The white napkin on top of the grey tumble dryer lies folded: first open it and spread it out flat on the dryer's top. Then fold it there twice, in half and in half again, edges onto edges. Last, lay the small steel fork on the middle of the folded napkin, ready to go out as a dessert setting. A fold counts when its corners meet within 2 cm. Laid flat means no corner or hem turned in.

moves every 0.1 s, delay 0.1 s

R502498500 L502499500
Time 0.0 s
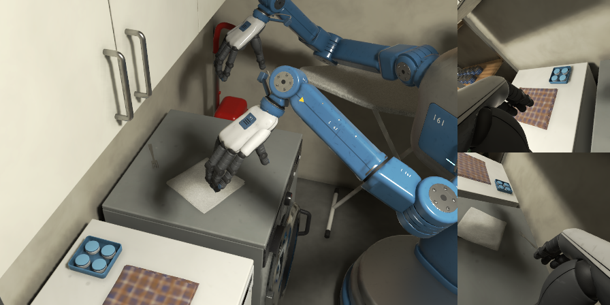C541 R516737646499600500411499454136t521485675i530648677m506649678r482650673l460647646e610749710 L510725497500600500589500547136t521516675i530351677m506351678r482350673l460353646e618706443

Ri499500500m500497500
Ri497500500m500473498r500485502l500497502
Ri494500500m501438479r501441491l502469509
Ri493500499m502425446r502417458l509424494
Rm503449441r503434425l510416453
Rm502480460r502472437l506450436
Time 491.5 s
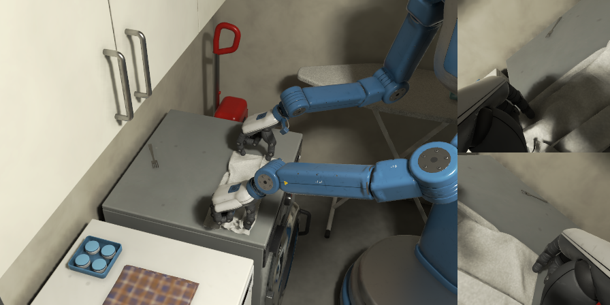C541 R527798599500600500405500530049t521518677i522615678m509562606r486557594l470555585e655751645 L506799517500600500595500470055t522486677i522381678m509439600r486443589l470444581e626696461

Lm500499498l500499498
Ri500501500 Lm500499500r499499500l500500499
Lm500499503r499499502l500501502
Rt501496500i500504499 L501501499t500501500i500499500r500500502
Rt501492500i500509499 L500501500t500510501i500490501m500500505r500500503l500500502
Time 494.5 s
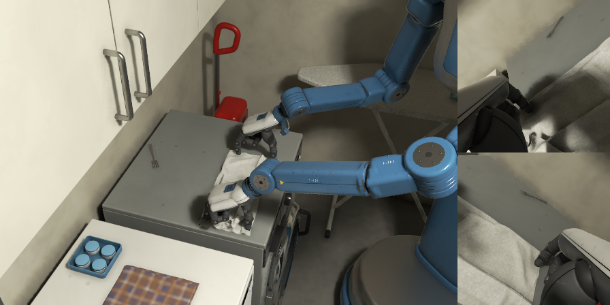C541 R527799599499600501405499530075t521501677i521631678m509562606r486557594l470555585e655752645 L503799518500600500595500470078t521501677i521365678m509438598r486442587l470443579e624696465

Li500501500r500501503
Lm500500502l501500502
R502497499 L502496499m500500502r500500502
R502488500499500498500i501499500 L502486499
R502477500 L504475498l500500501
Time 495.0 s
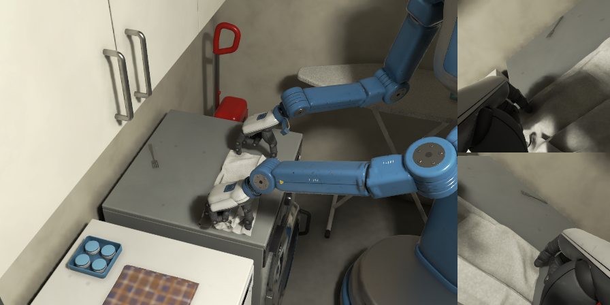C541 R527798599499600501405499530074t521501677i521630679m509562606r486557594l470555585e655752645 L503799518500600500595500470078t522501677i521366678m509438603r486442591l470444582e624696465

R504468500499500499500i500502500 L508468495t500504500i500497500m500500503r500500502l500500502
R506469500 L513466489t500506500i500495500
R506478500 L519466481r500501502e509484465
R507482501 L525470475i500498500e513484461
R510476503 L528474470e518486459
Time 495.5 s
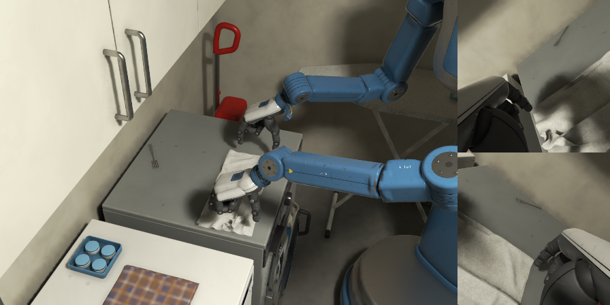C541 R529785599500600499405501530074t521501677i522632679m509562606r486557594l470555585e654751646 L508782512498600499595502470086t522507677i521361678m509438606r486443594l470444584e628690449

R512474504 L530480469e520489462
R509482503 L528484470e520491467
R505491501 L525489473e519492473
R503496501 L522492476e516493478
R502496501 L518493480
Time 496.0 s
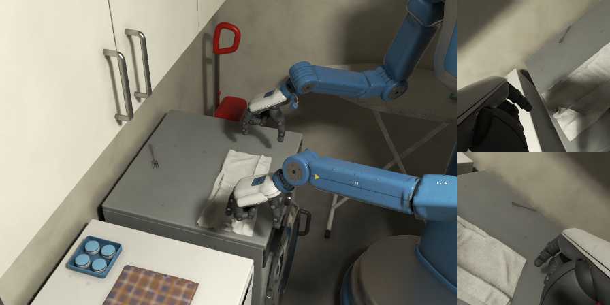C541 R533777601500600499405501530074t521501677i522632679m509562606r486557594l470555585e655750648 L521773498498600500595502470086t522507677i521360678m509438606r486443594l470444584e640684428

R503496501 L515494484
L511496488
R502498500 L507498494
hold
hold
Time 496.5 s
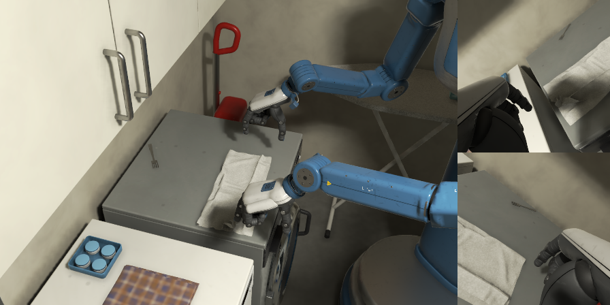C541 R533776601501600499405501530074t521501677i522632679m509562606r486557594l470555585e655750648 L527771490499600500595501470086t522507677i521360678m509438606r486443594l470444584e646682420

L501499500
hold
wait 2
L501499500
hold
hold
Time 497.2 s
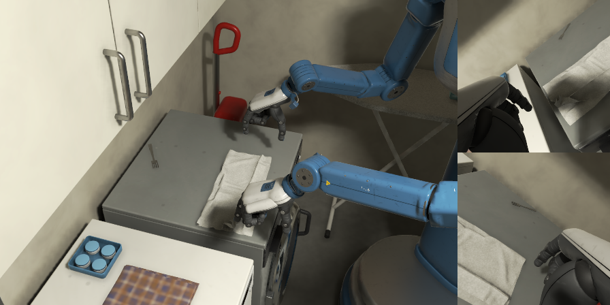C541 R533776601501600499405501530074t521501677i522632679m509562606r486557594l470555585e655750648 L527771490500600500595500470086t522507677i521360678m509438606r486443594l470444584e645682420

hold
R501501499500500501500t500503500i500499499 L495502507499502500500t500498500i500503500
R500503498501500502500t500507500i500496499 L488505516498504499500t500494500i500507500
R498505499501500502500t500510500i500493500 L483508524497506499500t500491500i500509500
R497506499501500502500t500511500i500491500 L480509526496506499500t500490500i500510500e472499533
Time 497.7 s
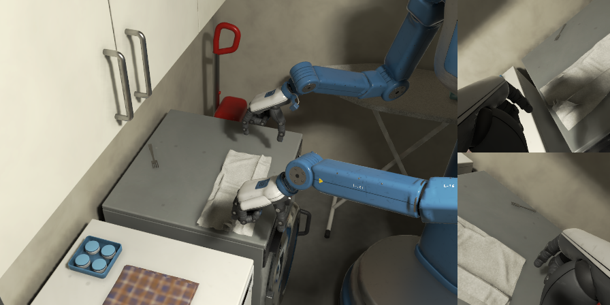C541 R533777601499600500405499530068t521506677i522629678m509562606r486557594l470555585e655750648 L524773495501600498594498466079t522502677i521366678m509438606r486443594l470444584e642683424

R497508498501500503500t500511500i500490500 L478510530496507499500t500490500i500510500e469499539
R498508497501500504500t500510500i500490500 L476510532496508499500t500490500i500510500e469501545
R498510498501500505500t500510500i500490500 L478512531496507499500t500490500i500510500
R497511498501500505500t500509500i500489500 L480512528496506499500t500490500i500510500
R499513498501500504500t500508500i500489500e502501500 L484513524496505500500t500491500i500505500
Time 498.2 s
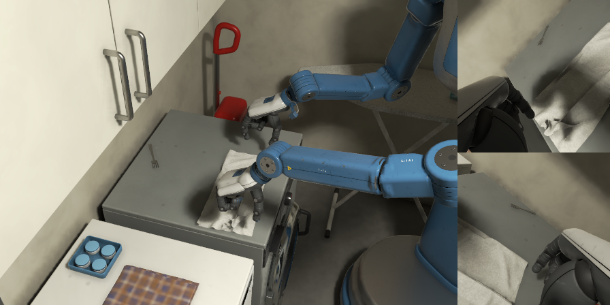C541 R530782600493600502405493530043t522523677i522612678m509562606r486557594l470555585e657751648 L511780511505599491588491454054t522486677i521383678m509438606r486443594l470444584e626683445

R500514498t500504500i500494500m500500499r500500499l500500499 L487514518497504501500t500492500i500505500
R501515498500500502500t500498500i499500500m499500500r499500500l500500499 L494515509t500498500i500504500
R502514498t499500500i500499500l500501500 L499514502500501501500t500502500i500501500e502518518
R503508499t500503500i500496500l500500501 L502510499t500496499i500505499m500500499r500500499l500500499e504516512
Rt501513498i501487498m500500497r500501497l501500498 Lt500499500i500501500m499500500r499500500l500501500e502508507
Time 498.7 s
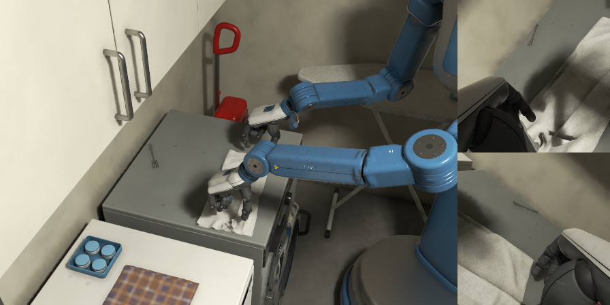C541 R529790599490600503405490530035t521527677i522605678m508562605r485557594l470556584e660751648 L506788517506599488585488449045t522479677i521389678m509438606r486443594l470444584e621688462

Rt500502500i499499500m501500500r501500500l501500500 Lt500497500i500503500
Rm500500501 Lt499500500i500498500l501500501
Rr500500502 Li500499500r500499500
Ri500502500
hold
hold
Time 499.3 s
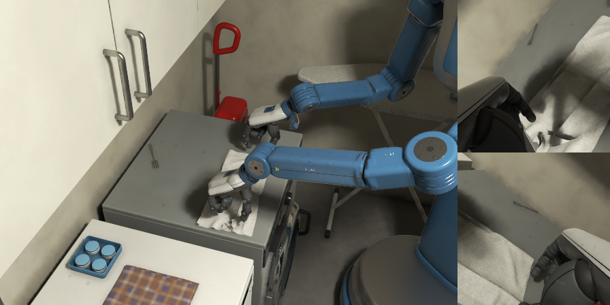C541 R529790600490599503405490530031t521530677i521603678m509562605r486557594l470556585e661751648 L506789517505599488586489449041t521476677i522390678m508438606r486443594l470444585e622690462

hold
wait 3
R501502499 L503508499
R502506499 L506517497
R502508499501500500500 L514517491499500501500
R501508500 L523510485
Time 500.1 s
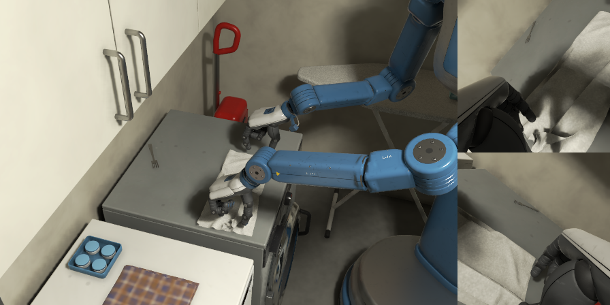C541 R529792599490599503405490530031t521530677i522603678m509562605r486557594l470556585e661751647 L507793517505599488586489449041t521476677i522390678m508438606r486443594l470444585e622692463

R501506499 L527504483
R502504499 L525500484
R502502500 L520499487501500499500e509499482
R501502500 L516499491
L509499495
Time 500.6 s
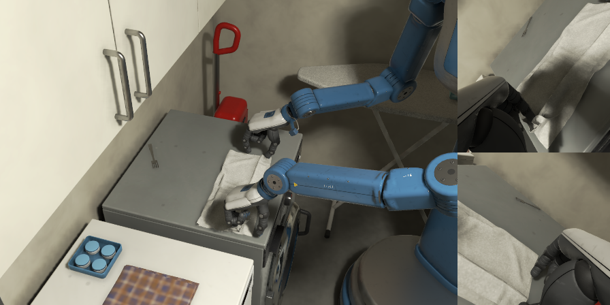C541 R530796599490599504405490530031t521530677i522603678m509562605r486557594l470556585e662751647 L519796508504599487586490450041t521476677i522390678m508438606r486443594l470444585e630694449

R501499500 L504499498
hold
hold
hold
hold
L510499495
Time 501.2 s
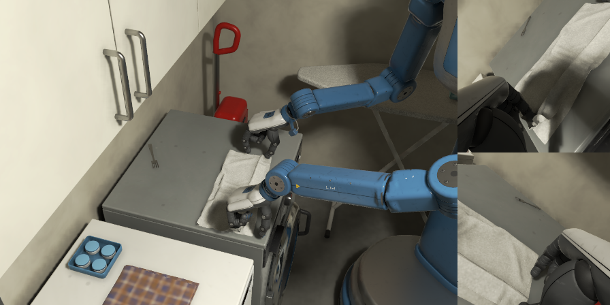C541 R529796599490599504405490530031t521530677i522603678m509562605r486557594l470556585e662751647 L520796508505599487586490450041t521476677i522390678m508438606r486443594l470444585e631694446

L518499491
L523500487500500499500
L525499487
L523495488
L519491491
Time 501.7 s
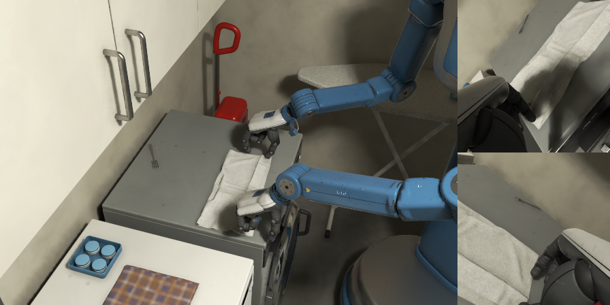C541 R529796599490599504405490530031t521530677i522603678m509562605r486557594l470556585e662751647 L528796503505599487586489450041t521476677i522390678m508438606r486443594l470444585e637694438

L513488494
L509488497
L505492498e498494497
Le496496501
hold
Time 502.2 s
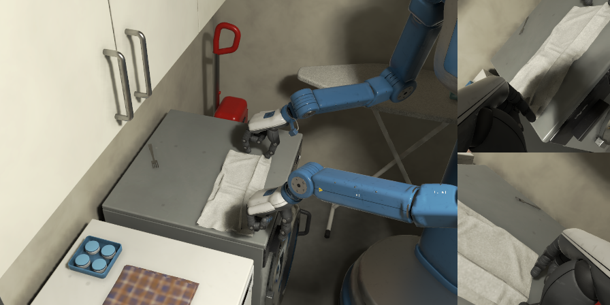C541 R529796599490599504405490530031t521530677i522603678m509562605r486557594l470556585e662751647 L534791500505599487586489450041t521476677i522390678m508438606r486443594l470444585e642692430

hold
R502500500
R502502500499500501500
hold
hold
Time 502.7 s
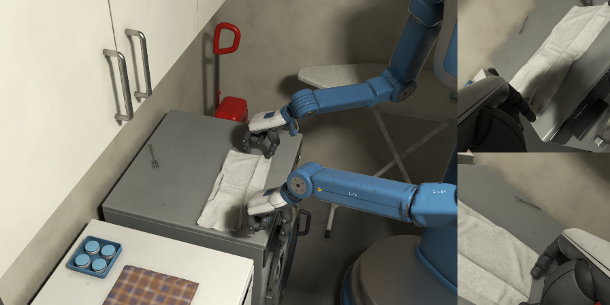C541 R529797599490599503405489530031t521530677i522603678m509562605r486557594l470556585e662751647 L534791500506599487586489450041t521476677i522390678m508438606r486443594l470444585e641691431

hold
R501499500
R501500500
R501501500
hold
R502500499
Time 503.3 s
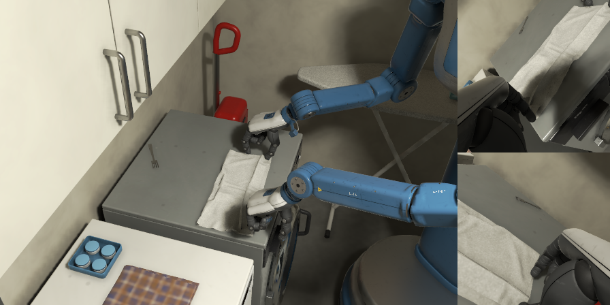C541 R529797600490599503405489530031t521530677i522603678m509562605r486557594l470556585e663751647 L534791500506599487586489450041t521476677i522390678m508438606r486443594l470444585e641691431

hold
R503501499
R506501499t501499500
R509500499
R509500499t501497500
R509500498
R509500498
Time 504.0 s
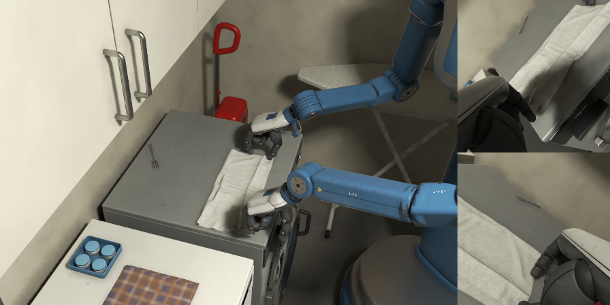C541 R532798599490599503405489530030t522531676i522603678m509562605r486557594l470556585e665751647 L534791500506599487586489450041t521476677i522390678m508438606r486443594l470444585e641692431

R510500498t500497501 L501498500
R510501499
R508501499t499497501
hold
hold
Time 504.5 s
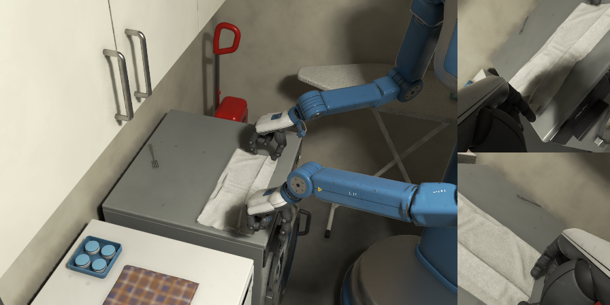C541 R536798599490599503405489530030t522531677i522603678m509562605r486557594l470556585e668751647 L534791500506599487586489450041t521476677i522390678m508438606r486443594l470444585e641691431

hold
R501494499501500500500 L504493499501498501500
R501486499501500499500 L507487498503497502500
R500480499500499499500t500499500 L510484496504496503500
R499478499500498498500t500501499 L512484494504495502500
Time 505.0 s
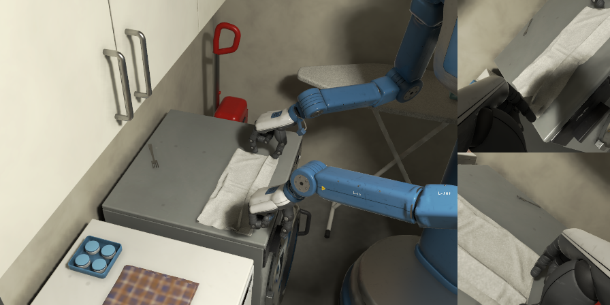C541 R536794598491600503405490530033t521528677i522603678m509562605r486557594l470556585e668751647 L535788500504599490587492452041t521476677i522390678m508438606r486443594l470444585e643691428

R496476498500496497500t500502499 L514483494504494502500
R493476498500494496500e474496509 L515483493503493502500
R491477498499493496500t500501500 L515485493503493501500
R491479498499493496500 L514487494503494500500
R492481498499494497500 L513489495503495500500
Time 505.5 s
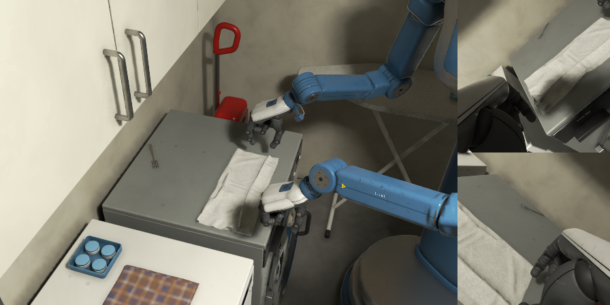C541 R533783598496600502402496521031t521530676i522603678m509562605r486557594l470556585e659750651 L542779497500600497593498463041t521476677i522390678m508438606r486443594l470444585e653692419

R494482498499495498500 L512490495502495500500
R496486498499496498500 L509491496502496500500e506497493
R497489499499497498500 L508494496501497500500
R499493500 L505496498
hold
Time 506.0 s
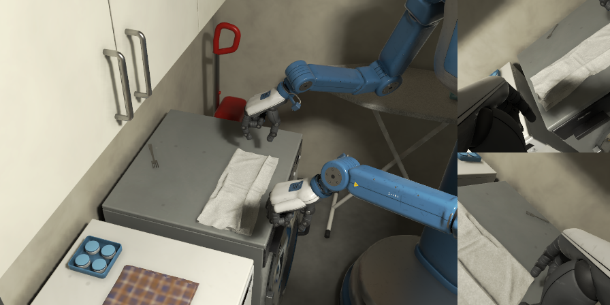C541 R530776597500600501401500513031t521530676i522603678m509562605r486557594l470556585e650748653 L546775495500600500595500470041t521476677i522390678m508438606r486443594l470444585e659692415

hold
hold
R502509500500504501500t500496500i500504500
R503520501500507501500t500492500i500507500
R504528501500508501500t500489500i500510500
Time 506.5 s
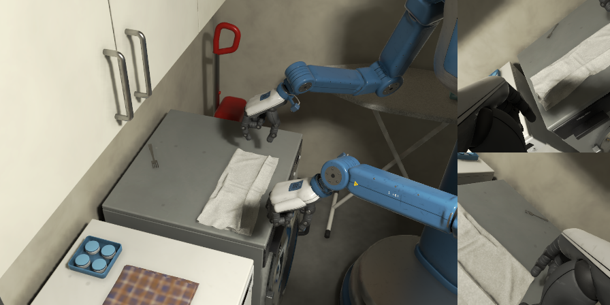C541 R530778597500600500401500517035t521528676i522606678m509562605r486557594l470556585e650749652 L547775495500600500595500470041t521476677i522390678m508438606r486443594l470444585e659692415

R503530501500508501500t500489500i500510500
R502528500500506501500t500492500i500508500e508503490
R502525500501504501500e505502494
R502521500
R502516500500501501500
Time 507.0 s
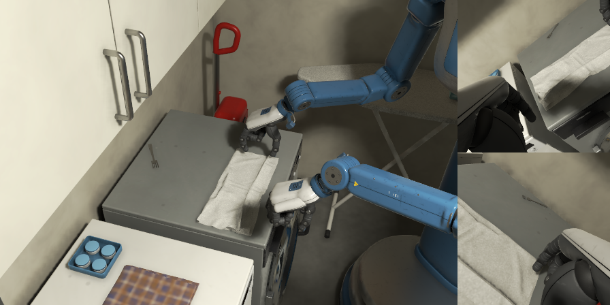C541 R530794598500600500404500527054t521515676i522618678m508562605r486557594l470556585e656751647 L547775495500600500595500470041t521476677i522390678m508438606r486443594l470444585e659692415

R501508500500501501500
hold
hold
hold
R503501500500500501500
R503502500
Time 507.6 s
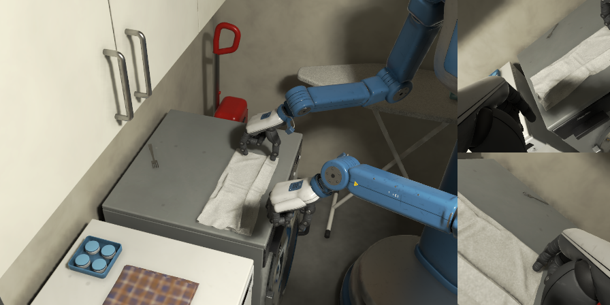C541 R530797598499600501404499528054t521515676i522618678m508562605r486557594l470556585e658751646 L547775495500600500595500470041t521476677i522390678m508438606r486443594l470444585e659692415

hold
hold
hold
R501500499
hold
R501501500
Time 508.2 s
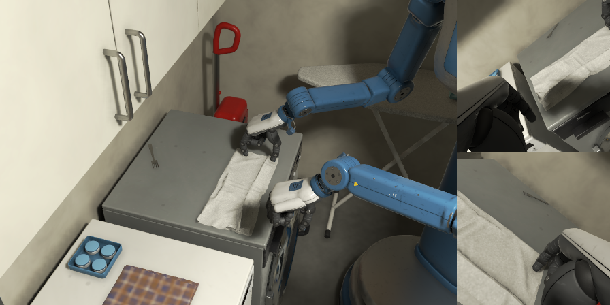C541 R530798598498600500404498528054t521515676i522618678m508562605r486557594l470556585e659751646 L547775495500600500595500470041t521476677i522390678m508438606r486443594l470444585e659692415

R501501500
R502501500
hold
hold
R501501500
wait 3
R501501501t501496501i500504500
R500501501t501491501i500508500
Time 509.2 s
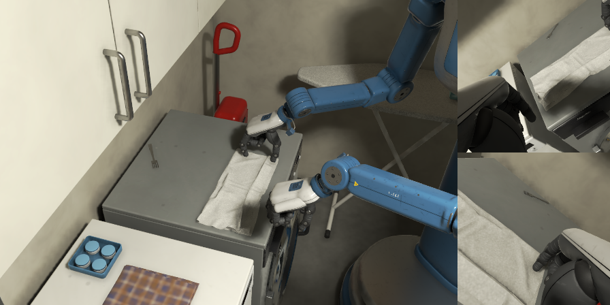C541 R530799597499600500404499528054t521514676i522618678m508562605r486557594l470556585e659751646 L547775495500600500595500470041t521476677i522390678m508438606r486443594l470444585e659692415

R499501501t500488500i499510500
R499501501t500490500i500505500
R499500501t500493499
R499500501t500498500
R499500501t500506500i500495500m500500499r500500498l500500499
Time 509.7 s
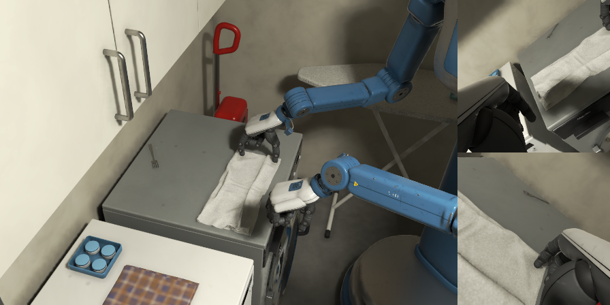C541 R529799598499600500404499528071t522502677i521628678m508562605r486557594l470556585e658751646 L547775495500600500595500470041t521476677i522390678m508438606r486443594l470444585e659692415

R499500501t500513501i500491501m501500495r500500496l500500496
Rt500516501i500489501r500500496l501500496
R500501500t500511500m500500495r500500496l501501496
Ri500498499m500500495r500500496l501501496
R501501500i500499499r500501496
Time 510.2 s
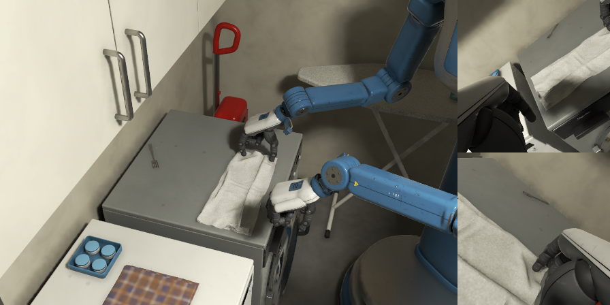C541 R528798598499600500404499528057t521512677i521618679m509562601r486557590l470556581e657751646 L547775495500600500595500470041t521476677i522390678m508438606r486443594l470444585e659692415

Rt500504500i500498500m500500496r500501496l500501497
R501501500500501501500i500498500m500501498r499502498l500501499
Rm500500501r499501501l500500501
Rm500500504r500500503l500499503
Rm500500505r500500504l501499503
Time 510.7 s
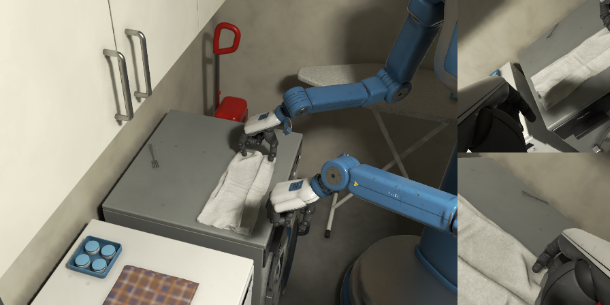C541 R528799598499600500404499529052t520515677i521615678m509562595r486558585l469558577e657751645 L547775495500600500595500470041t521476677i522390678m508438606r486443594l470444585e659692415

Rm500500504r500500503l501499503
Rm500500503r500500503
Ri504512500l500499502
hold
Ri505510500
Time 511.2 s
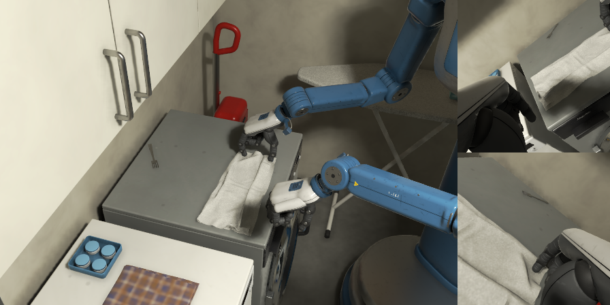C541 R528799598499600500404499529053t520515677i522618678m509562601r486558590l470556581e657751645 L547775495500600500595500470041t521476677i522390678m508438606r486443594l470444585e659692415

Ri505505501
Ri504504501
Ri502504500
Ri500505500
hold
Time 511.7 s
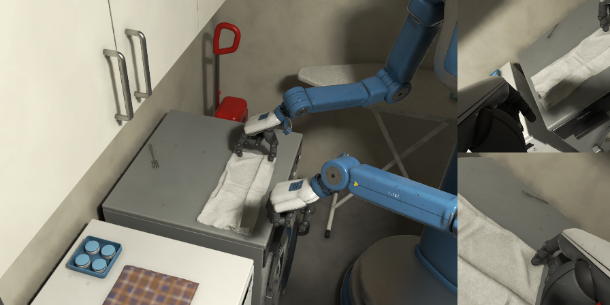C541 R528799598499600500404499529059t520515677i530630679m509562601r486558591l469556582e657751645 L547775495500600500595500470041t521476677i522390678m508438606r486443594l470444585e659692415

Ri500504500
Ri500504500
Ri500505500
Ri500505499
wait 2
R501500500500500500500
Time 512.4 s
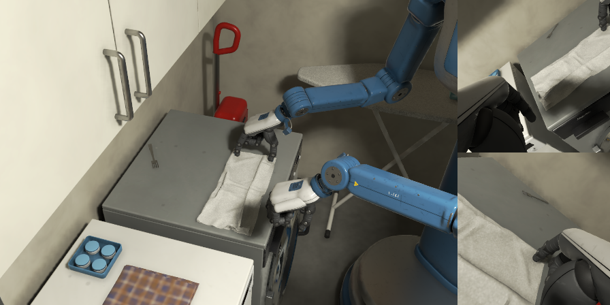C541 R528799598499600500404499529065t520515677i529641678m509562601r486558591l469556582e657751645 L547775495500600500595500470041t521476677i522390678m508438606r486443594l470444585e659692415

R500501500
hold
hold
hold
Rt498484500
Rt498492502
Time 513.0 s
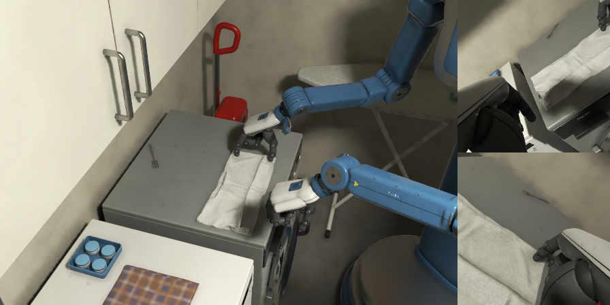C541 R528799598500600500404500529065t520516677i529642678m509562601r486558591l469556582e656751645 L547775495500600500595500470041t521476677i522390678m508438606r486443594l470444585e659692415

Rt498492501
R502500500t498492500
Rt498488499
Rt498488499
Rt499491498
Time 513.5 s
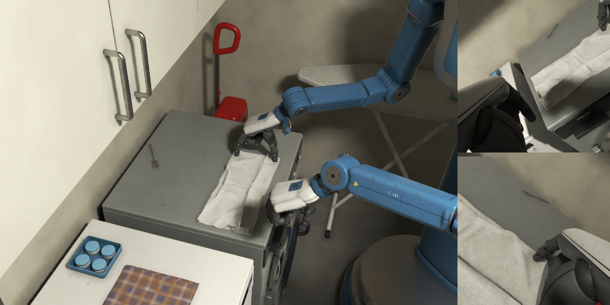C541 R528799598500600500404500529083t517497678i529642678m509562601r486558591l469556582e656751645 L547775495500600500595500470041t521476677i522390678m508438606r486443594l470444585e659692415

hold
Rt500497499
hold
hold
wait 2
R501492500
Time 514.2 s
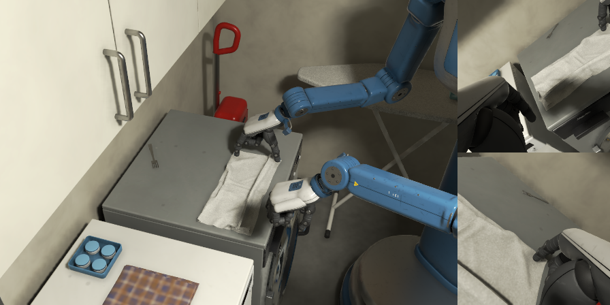C541 R528799598499600500404499529091t516490676i529642678m509562601r486558591l469556582e657751645 L547775495500600500595500470041t521476677i522390678m508438606r486443594l470444585e659692415

R501487500
R501489500
hold
R501499499
hold
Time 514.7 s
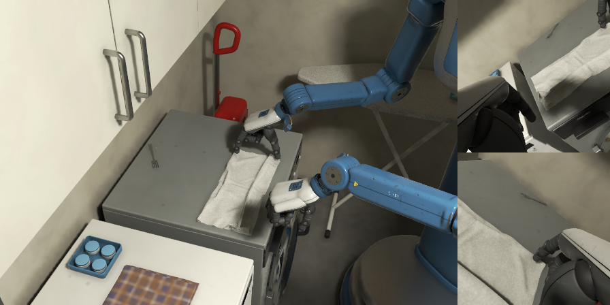C541 R528796598499600500404499529091t516490676i529642678m509562601r486558591l469556582e656751646 L547775495500600500595500470041t521476677i522390678m508438606r486443594l470444585e659692415

hold
Ri500498500
Ri501490502
Ri501488502
Ri501488502
Ri500488501
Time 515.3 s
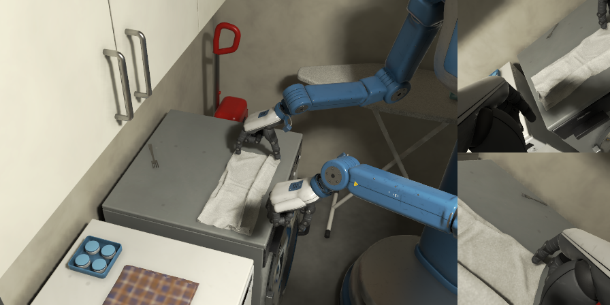C541 R528796598499600500404499529086t516490676i530633680m509562601r486558591l469556582e656751645 L547775495500600500595500470041t521476677i522390678m508438606r486443594l470444585e659692415

Ri500488501
Ri500488500
Ri500492500
Ri500494499
Ri500496499
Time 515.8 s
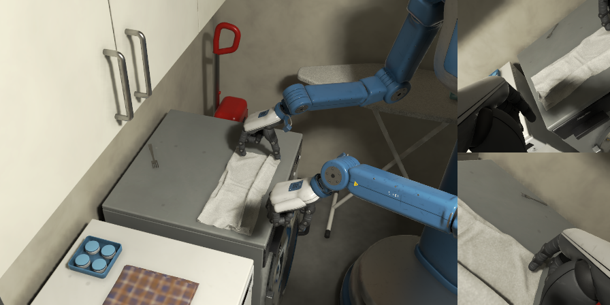C541 R528796598499600500404499529077t516490676i530614681m509562601r486558591l469556582e656751645 L547775495500600500595500470041t521476677i522390678m508438606r486443594l470444585e659692415

Ri500496499
Ri500496499
R501499500i500496499
R501504500i500496499
R501508500
R501506500
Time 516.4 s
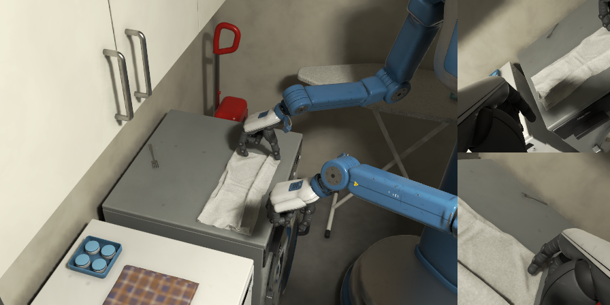C541 R528797598499600500404499529073t516490676i530606679m509562601r486558591l469556582e656751645 L547775495500600500595500470041t521476677i522390678m508438606r486443594l470444585e659692415

hold
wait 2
R501500500
R501501500
R501502500
hold
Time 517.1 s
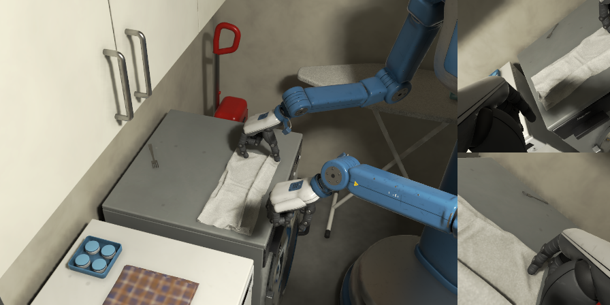C541 R528799598499600500404499529072t516490676i530604678m509562601r486558591l469556582e657751645 L547775495500600500595500470041t521476677i522390678m508438606r486443594l470444585e659692415

hold
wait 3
R503501500501500500500
hold
R502501500500500500500
hold
